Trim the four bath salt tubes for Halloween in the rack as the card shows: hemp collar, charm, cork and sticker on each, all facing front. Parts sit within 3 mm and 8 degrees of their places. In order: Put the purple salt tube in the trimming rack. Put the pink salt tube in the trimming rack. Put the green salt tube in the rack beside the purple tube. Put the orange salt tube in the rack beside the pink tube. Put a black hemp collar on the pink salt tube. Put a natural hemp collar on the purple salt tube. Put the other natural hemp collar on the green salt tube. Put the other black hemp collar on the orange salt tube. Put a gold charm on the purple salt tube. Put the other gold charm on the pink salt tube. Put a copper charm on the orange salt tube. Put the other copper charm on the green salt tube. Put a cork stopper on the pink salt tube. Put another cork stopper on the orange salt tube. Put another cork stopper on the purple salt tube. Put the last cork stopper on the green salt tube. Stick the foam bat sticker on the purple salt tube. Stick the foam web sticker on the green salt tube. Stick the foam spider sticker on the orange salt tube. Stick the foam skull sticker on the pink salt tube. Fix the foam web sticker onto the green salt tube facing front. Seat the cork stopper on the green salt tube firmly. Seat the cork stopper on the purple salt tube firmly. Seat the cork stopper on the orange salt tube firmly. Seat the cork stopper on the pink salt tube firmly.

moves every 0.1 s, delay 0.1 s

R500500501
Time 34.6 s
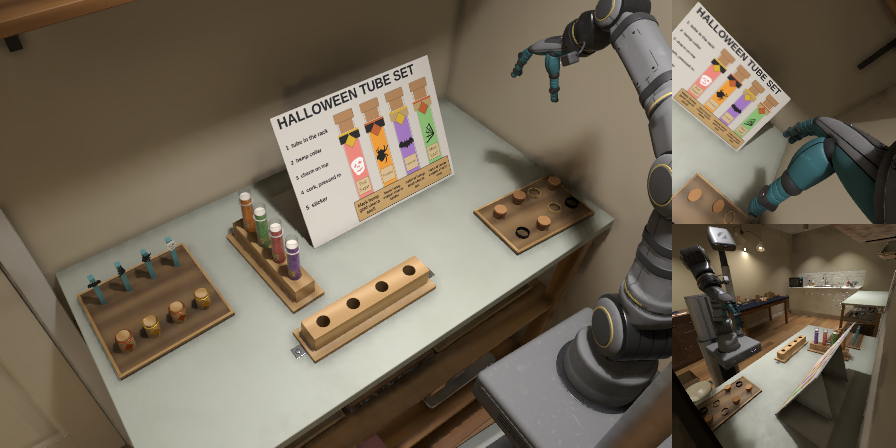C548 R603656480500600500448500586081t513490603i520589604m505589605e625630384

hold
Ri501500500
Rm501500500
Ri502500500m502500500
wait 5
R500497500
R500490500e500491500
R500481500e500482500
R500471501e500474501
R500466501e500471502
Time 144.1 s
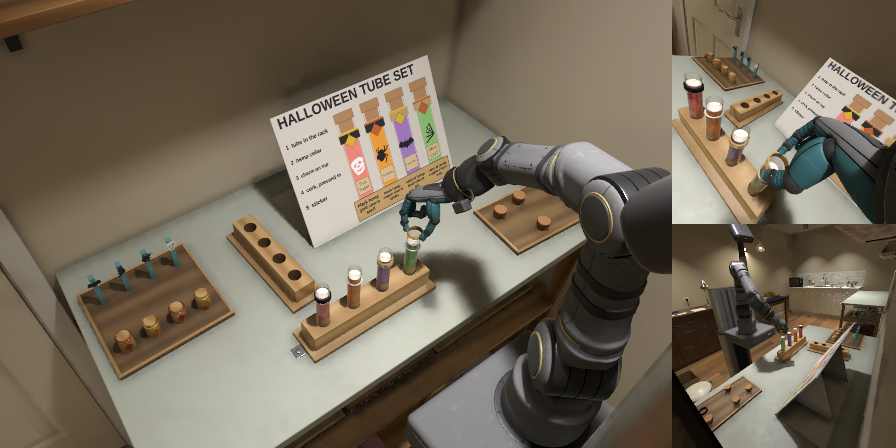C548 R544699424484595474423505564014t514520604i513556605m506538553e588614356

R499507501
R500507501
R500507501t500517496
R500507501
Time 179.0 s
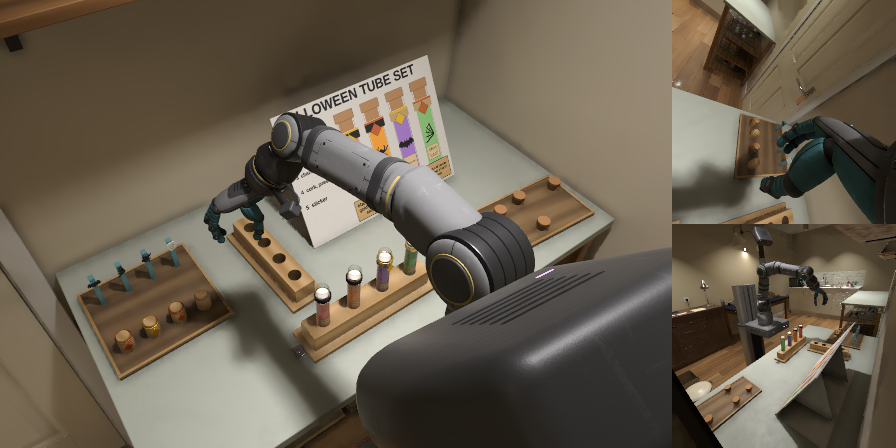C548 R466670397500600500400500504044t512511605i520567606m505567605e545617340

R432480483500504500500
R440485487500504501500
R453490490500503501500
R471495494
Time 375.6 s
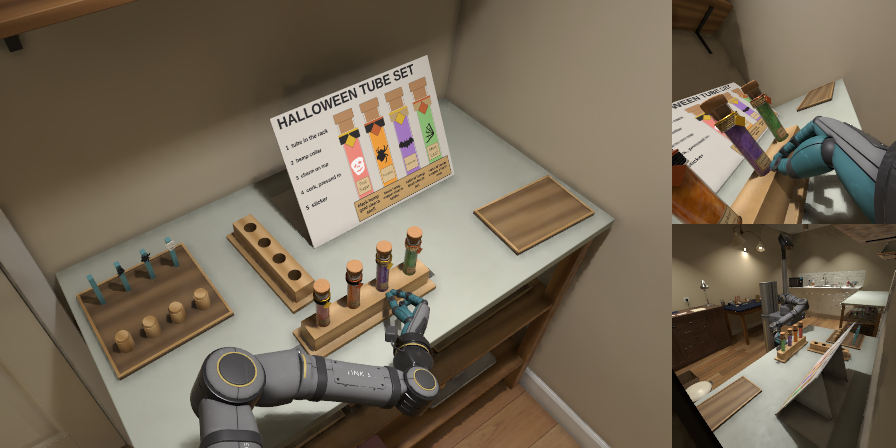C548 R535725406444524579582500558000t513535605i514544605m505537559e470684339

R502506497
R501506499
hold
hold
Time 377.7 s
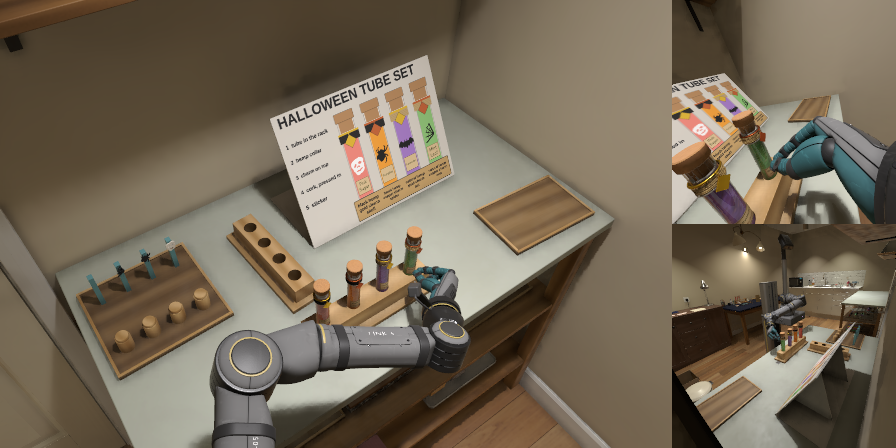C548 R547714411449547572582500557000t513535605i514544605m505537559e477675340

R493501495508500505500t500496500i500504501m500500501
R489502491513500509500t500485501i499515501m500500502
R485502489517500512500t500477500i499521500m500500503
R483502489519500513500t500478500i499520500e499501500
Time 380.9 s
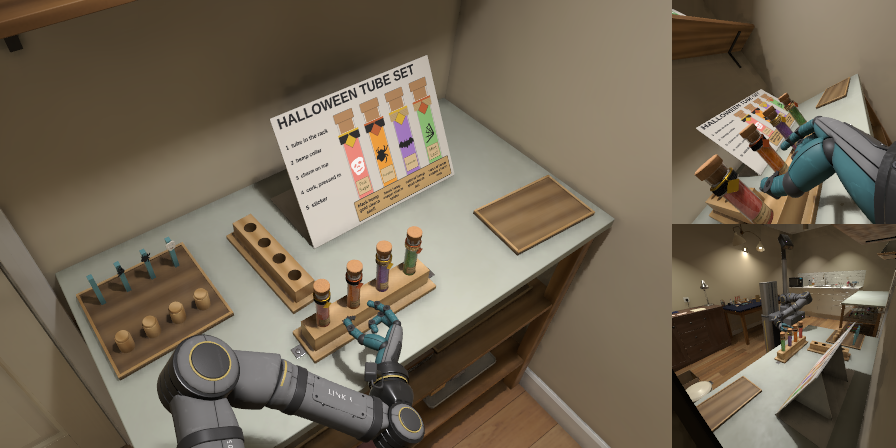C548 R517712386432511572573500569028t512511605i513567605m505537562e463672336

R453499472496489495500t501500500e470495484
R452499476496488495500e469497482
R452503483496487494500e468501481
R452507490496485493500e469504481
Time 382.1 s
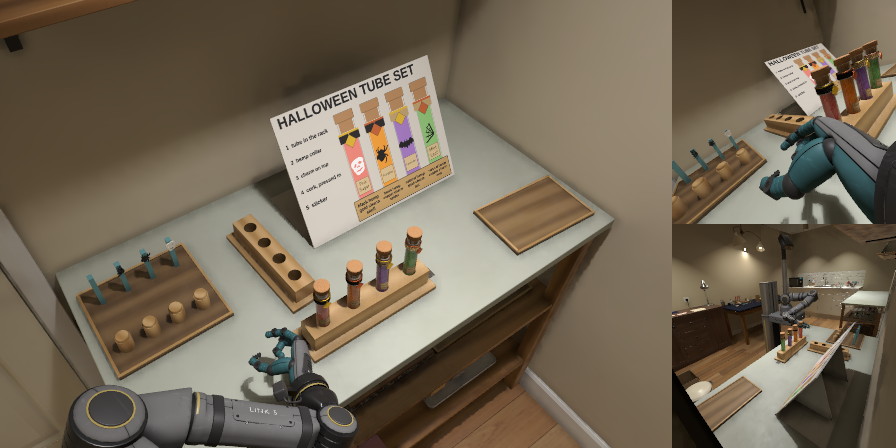C548 R476719374415535538540498592028t513511604i513567605m505537562e437672318

R458512500496486492500t499500501
R463510500496488493500
R475506501498492495500
R486503500e495503491
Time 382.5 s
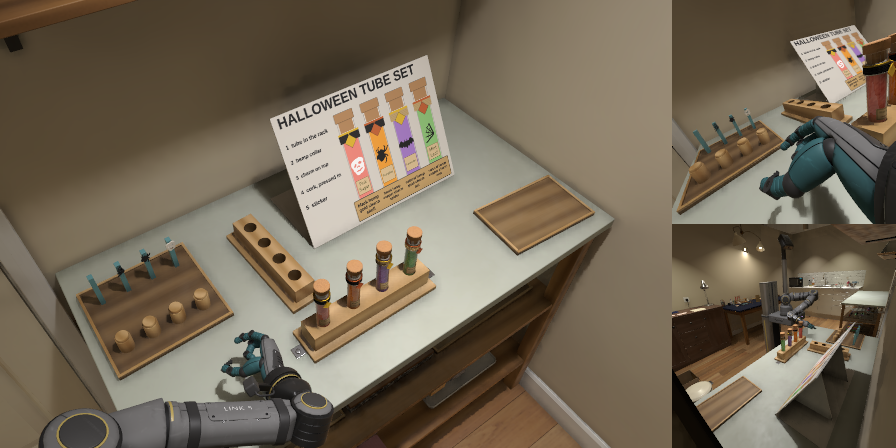C548 R462723373414545522525500597029t512511604i513567605m505537562e432673311

hold
hold
hold
R500500501
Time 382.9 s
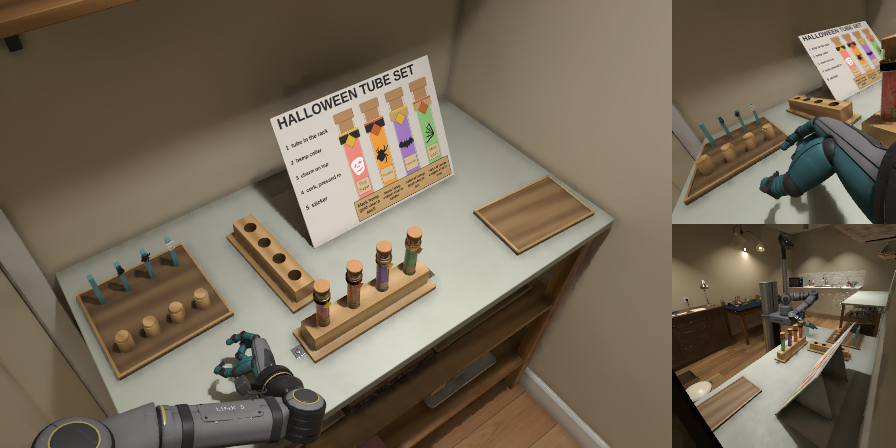C548 R459724373414547520522499597028t512511605i513567605m505537562e430673309

R499501501
R496506500
R491512499
R488518499
R487522499t501500500
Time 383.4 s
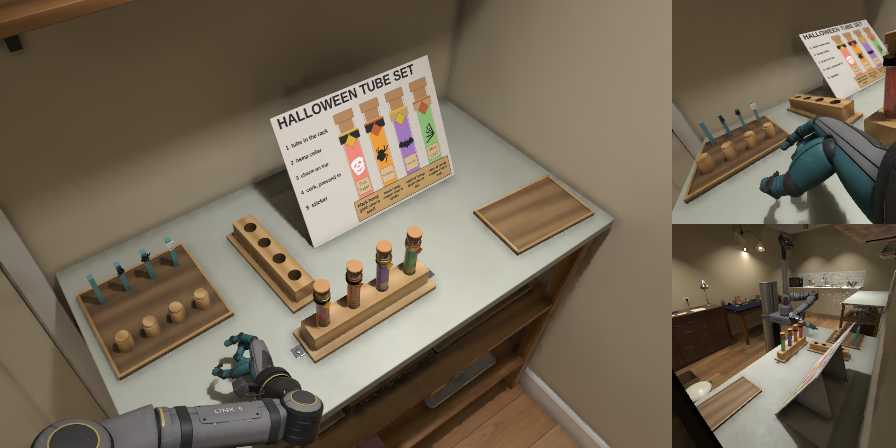C548 R458726373414547520522499597028t512511605i513567605m505537562e430673308

R487523500e497508496
R488522500e497508496
R490516500e499508497
hold
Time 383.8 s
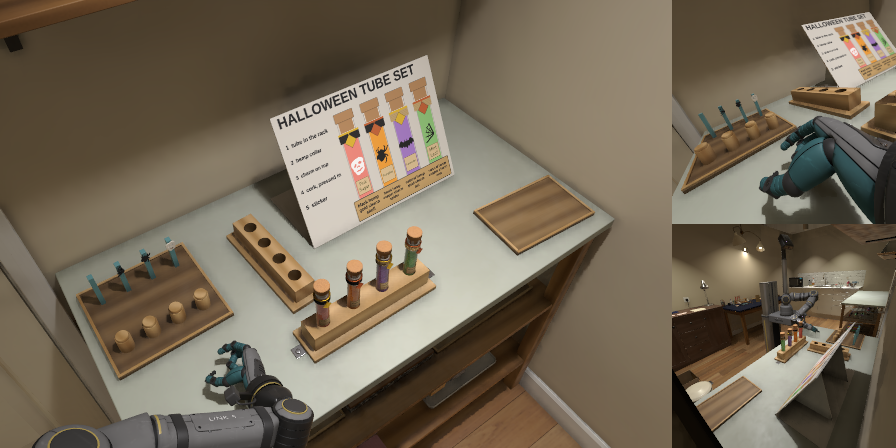C548 R455732373414547520522499597028t513511605i513567605m505537562e429675307

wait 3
Ri501498500
Ri501499500
hold
Ri501499500
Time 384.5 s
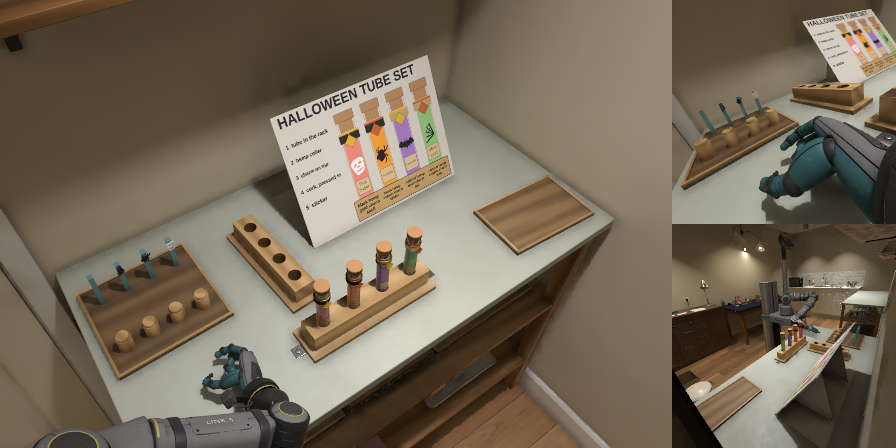C548 R453734372414547520522499597028t513511605i513566605m505537562e429676306

hold
hold
Ri501499500
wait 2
Rt511499499i503493501
hold
Rt511499499i502493501
Rt510499499i501491500
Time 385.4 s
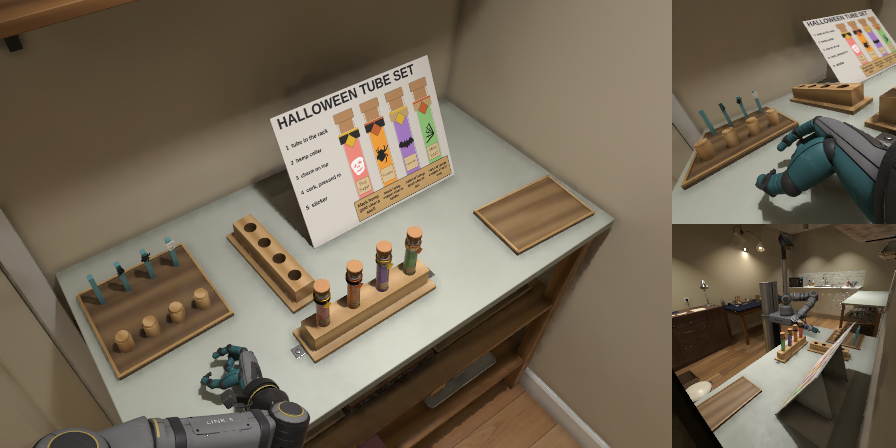C548 R453734372414547520522499597026t518511604i517562606m505537562e429676306

Rt509499499i500491499
Rt508499499i500493499
Rt508500499
Rt507500499
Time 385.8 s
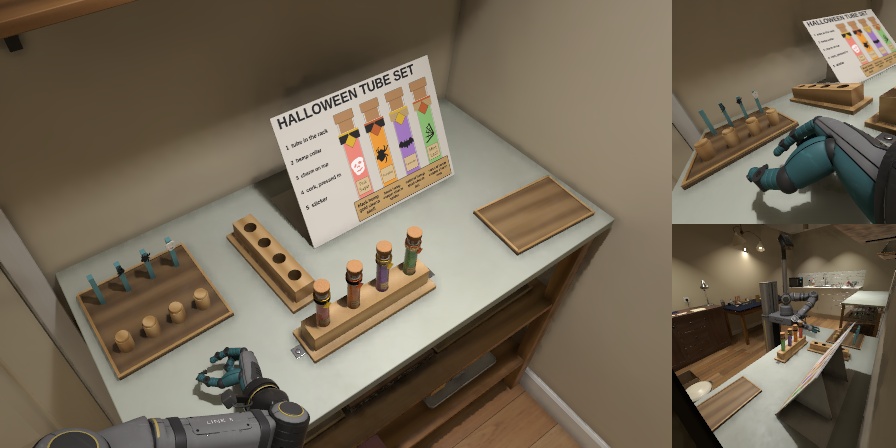C548 R453734372414547520522499597022t531509603i518551605m505537562e429676306

hold
Rt499500500
Rt493500501
Rt491500501
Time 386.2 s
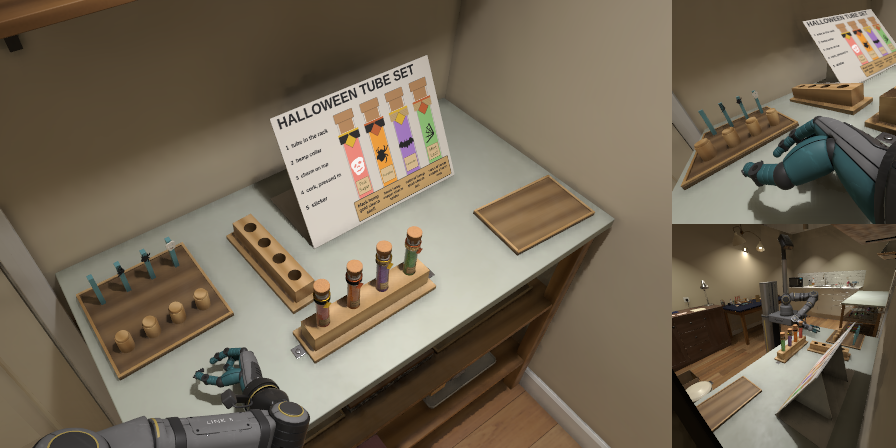C548 R453734372414547520522499597022t538509602i518550605m505537562e429676306

hold
hold
hold
hold
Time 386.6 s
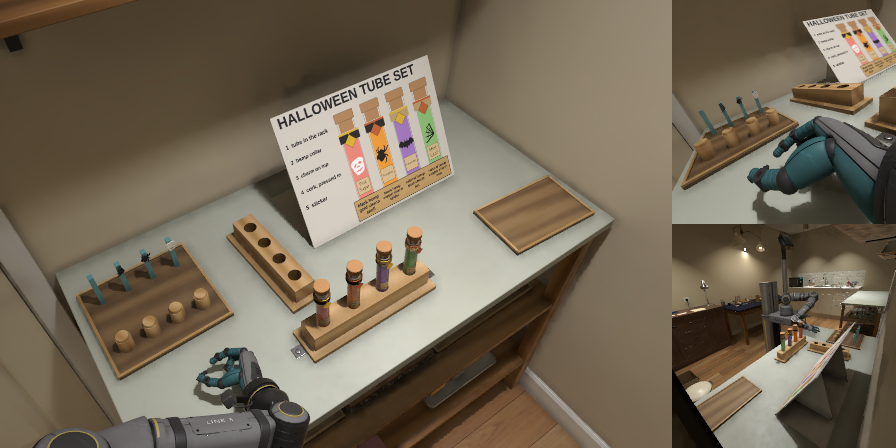C548 R453734372414547520522499597021t529509603i518550605m505537562e429676306

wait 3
Rt507510500i500497500
Rt508514500
Rt508513500i500497500
Rt507508499
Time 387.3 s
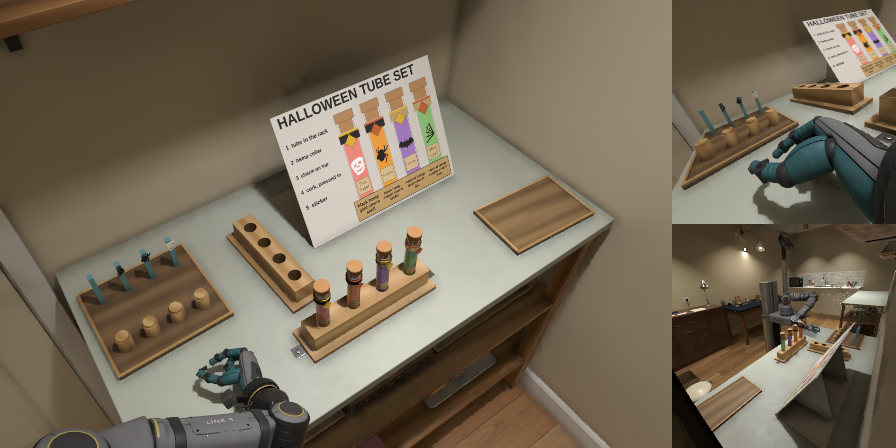C548 R453734372414547520522499597011t535518603i518548605m505537562e429676306

Rt507503498
Rt504501499
Rt500501500
Rt494500501
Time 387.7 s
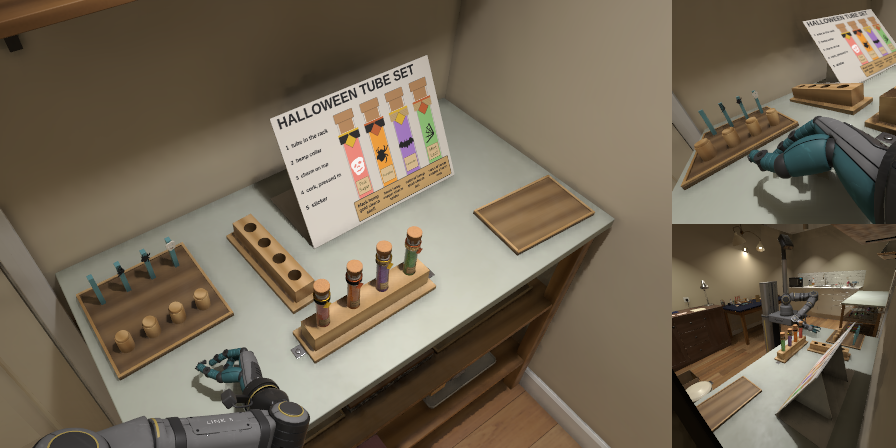C548 R453734372414547520522499597006t542523602i518547605m505537562e429676306

Rt489500502
Rt486500502
Rt487500502
hold
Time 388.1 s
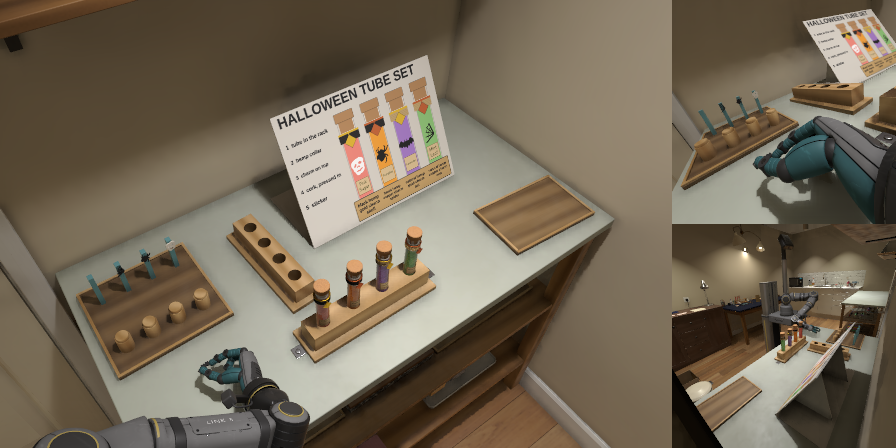C548 R453734372414547520522499597006t530523604i518547605m505537562e429676306

Rt501500500
Rt509501499
Rt508501499
Rt507505499
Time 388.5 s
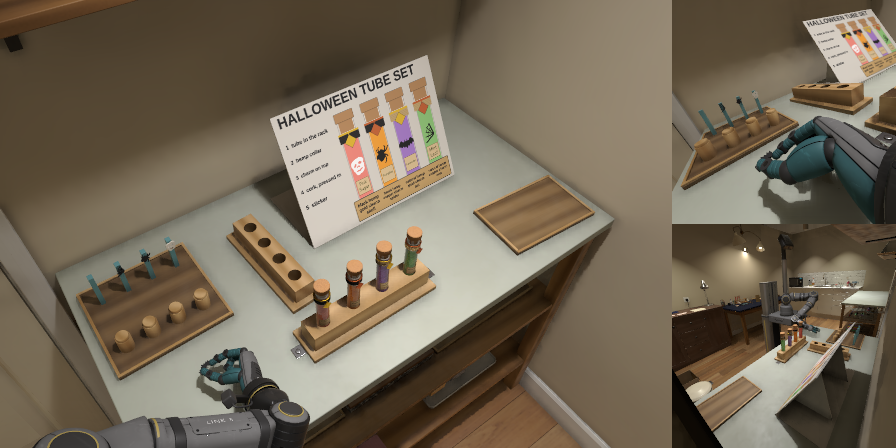C548 R453734372414547520522499597006t530523604i518547605m505537562e429676306

Rt506507498
Rt507508498
Rt487504501i496498500
Rt476506501i496497500
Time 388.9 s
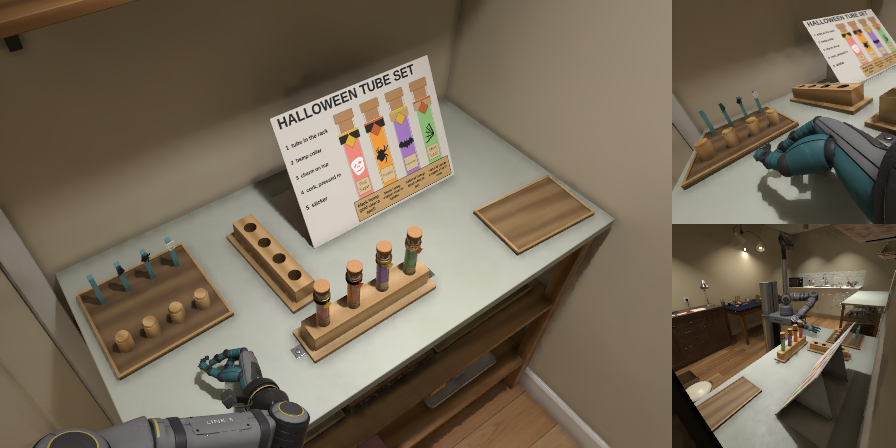C548 R453734372414547520522499597000t537530603i518547605m505537562e429676306

Rt477506501i497496500
Rt487505500i499496500
Rt497501499i500498499
Rt501503499i501495498m500500498
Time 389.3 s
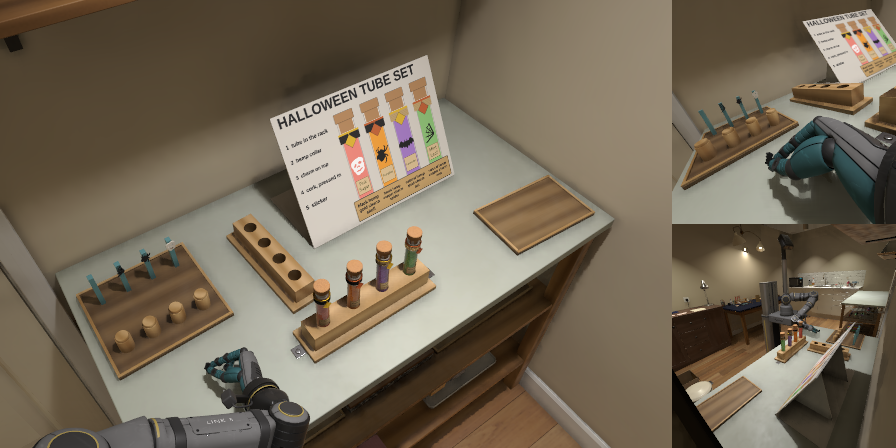C548 R453734372414547520522499597000t514534605i514545606m505537562e429676306

Rt501503498i500497498m500500497
Rt501507498i501497499
Rt500508498i500498499m500500497
hold
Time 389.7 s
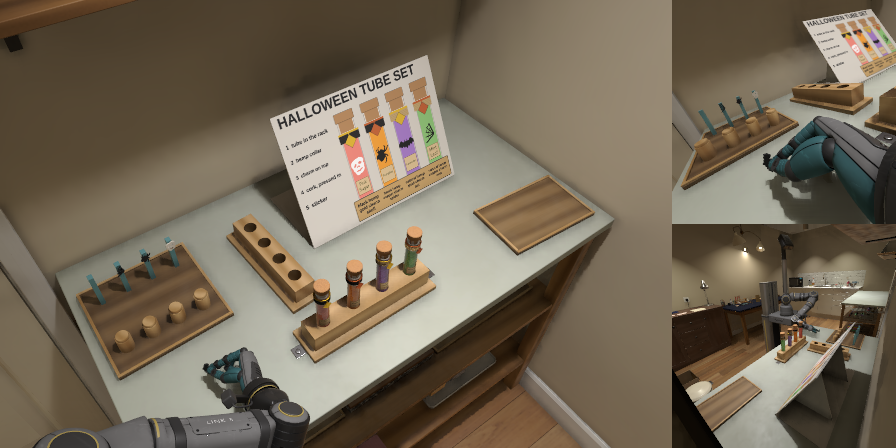C548 R453734372414547520522499597000t515534604i515540604m505537559e429676306

Rt498507499i500497499
hold
Rt498508498i501496499
hold
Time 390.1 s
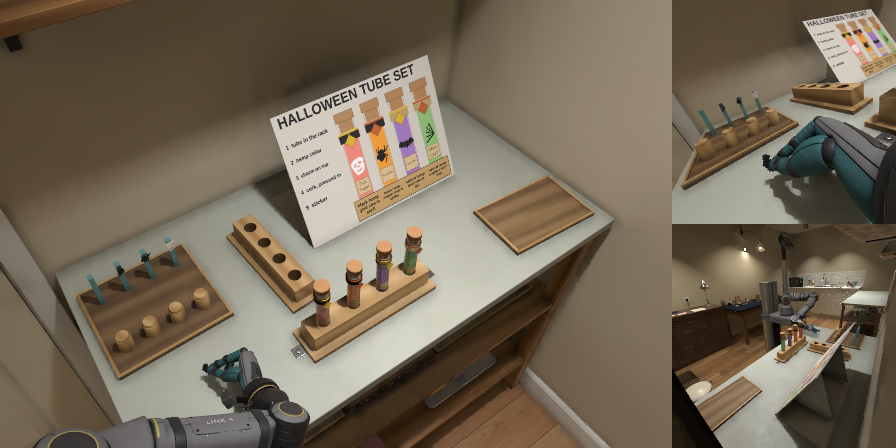C548 R453734372414547520522499597000t514534605i514540605m505537558e429676306

hold
hold
R499497504499500495500
R497493508499501489500
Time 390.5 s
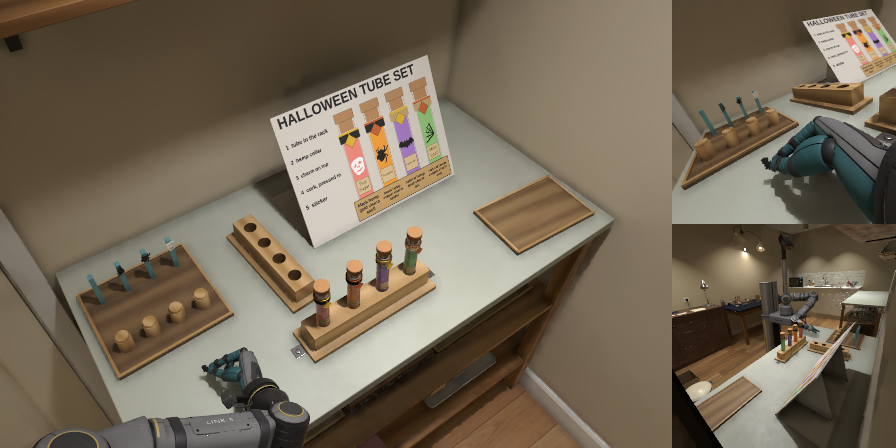C548 R453734372414547520522499597000t512536605i515541605m505537558e429676306

R494489512499502482500
R492486515499503478500e486488466
R490485516499503475500e485491460
R489485516499503474500
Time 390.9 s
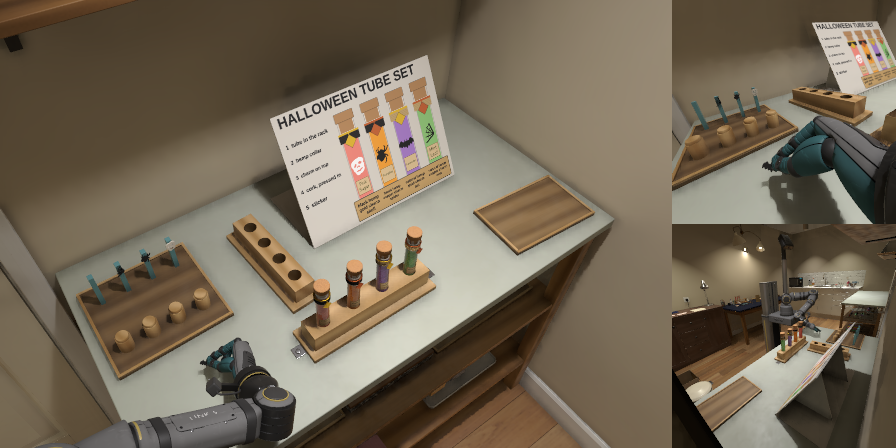C548 R452732376424561520524497597000t511536605i515541605m505537558e426673301

R491486515500503473500
R493487513501504473500
R497490511502504473500
R499494507504504473500e494508467
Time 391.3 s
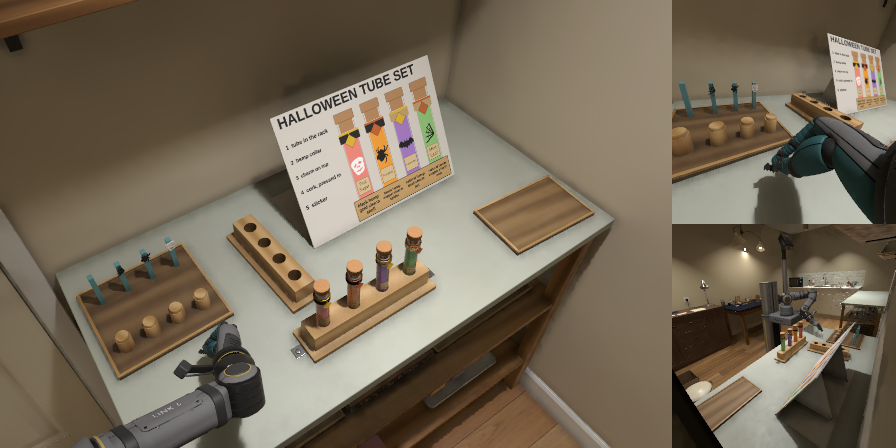C548 R449728380444580522525491596000t509537604i515540605m505537558e423671290

R503500503505503473500e494517467
R506504499507503474500t504506499i500495498
R508508496508503474500i501494498m500500499
R509511494508503474500t505507498
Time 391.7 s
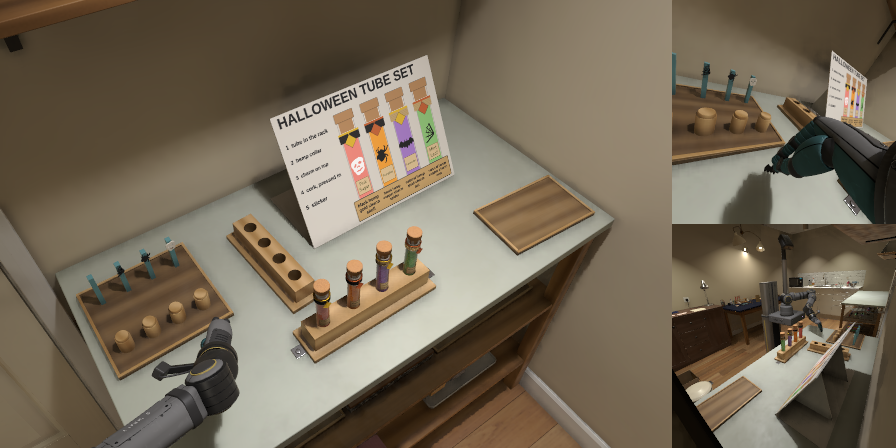C548 R451729381468591528524479595000t508536605i515540605m505537558e421675280

R509512493508503474500i501494498e501530465
R509513492508503475500t505507498m500500499e503529466
R508511493508503478500
R507509494507502482500
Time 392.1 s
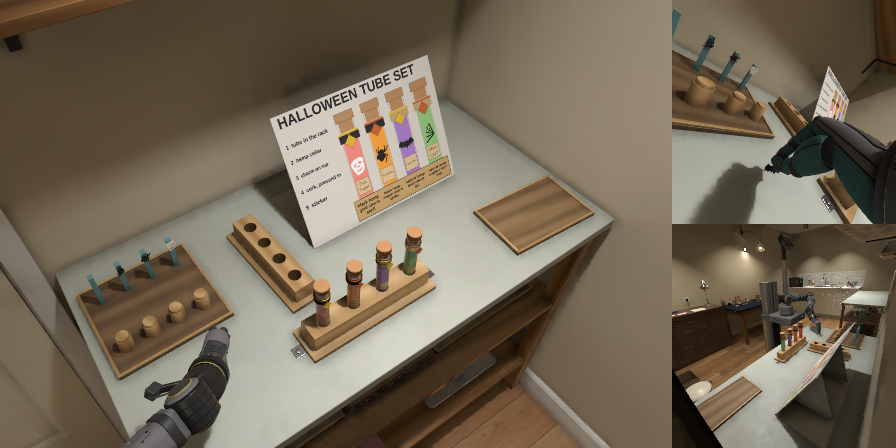C548 R454732379491593536520467592000t508537604i516540605m505537557e421683270

R504506497505501488500
hold
Ri500494498
hold
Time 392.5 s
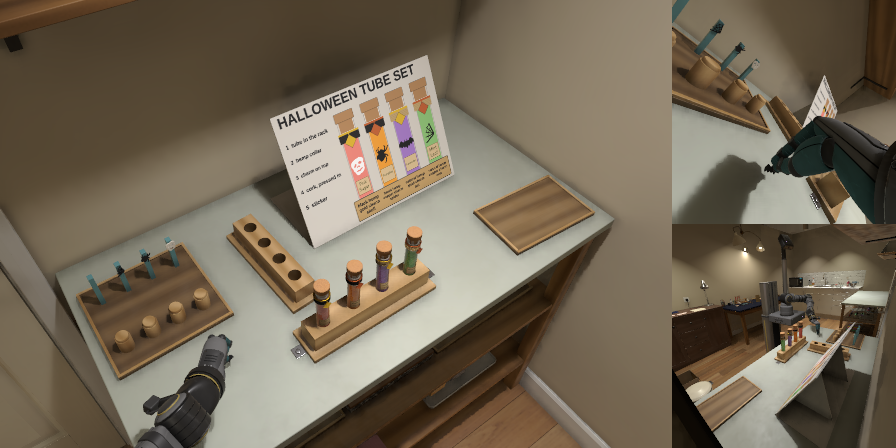C548 R456734378507591542515458589000t508536604i515540605m505537556e422688264

hold
Rt505508498
hold
R501500501
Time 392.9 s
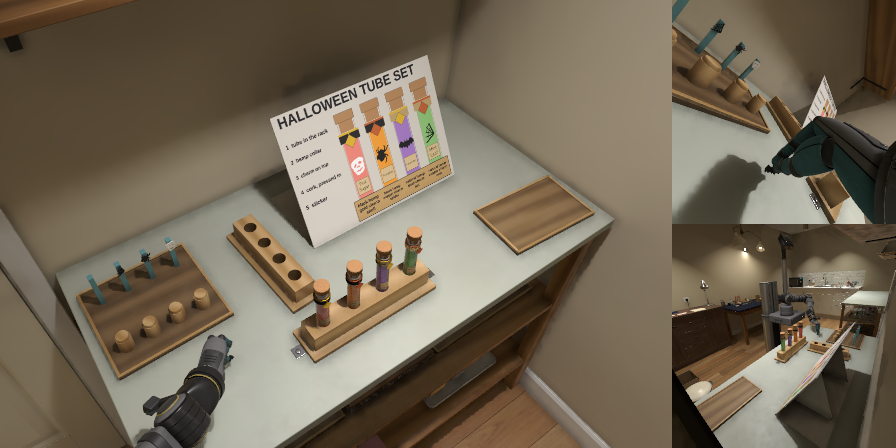C548 R456734378507591542515458589000t507536604i515540604m505537556e422688264

R502501501
hold
hold
hold
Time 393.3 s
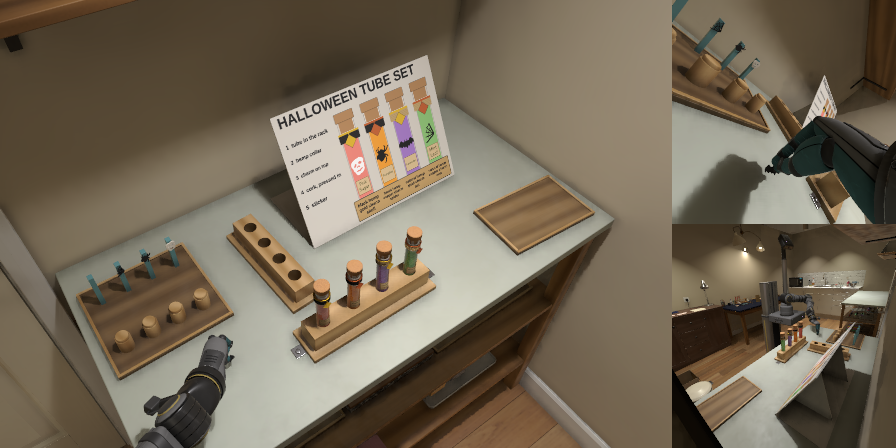C548 R456734378507591542515458589000t507536604i515540604m505537556e422689264

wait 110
Rt506507498i501495498
R500501500t505504499i500498499m500500501
R500503499t505498500i499504501m500500504
R500504498498500500500t505495500i499507501m500500505
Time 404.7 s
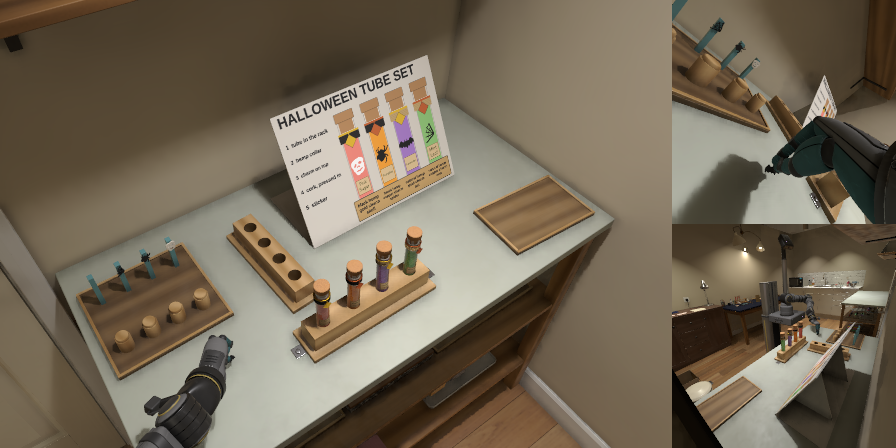C548 R456734378507591542515458589000t507536604i514540605m505537556e422689264

R500505497m500500505
R499505497496500501500
R499505497495500501500
R498504497494500501500t501499500i500501500
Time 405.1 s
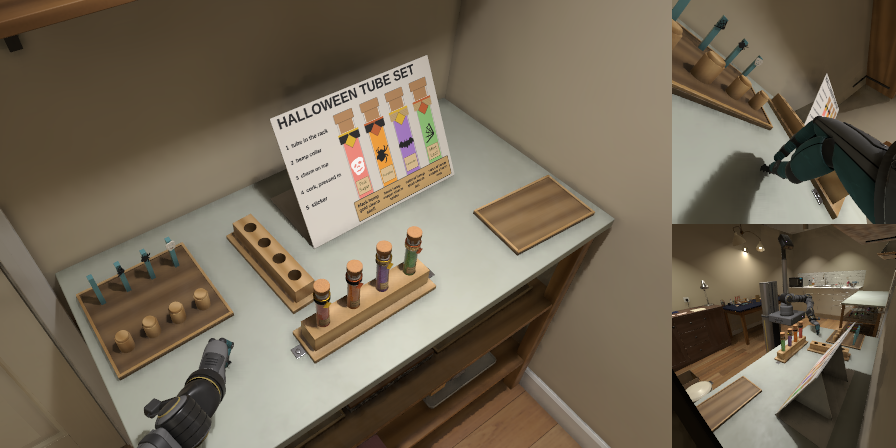C548 R456736377507592540515460590000t512532604i514547605m505537562e422688264

R499504497493500501500
R499504497493500501500
R500504497493500501500
R500504497493500501500e498485507
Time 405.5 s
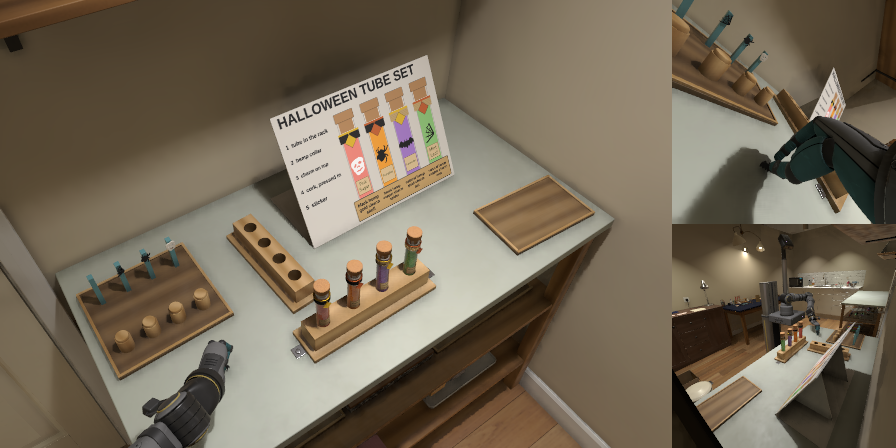C548 R456737376506594533516466593000t513532604i514547605m505537562e421683266

R500503497493500501500t501498501
R500503497493500501500
R500502497493500502500t500497501
R500502497493500502500
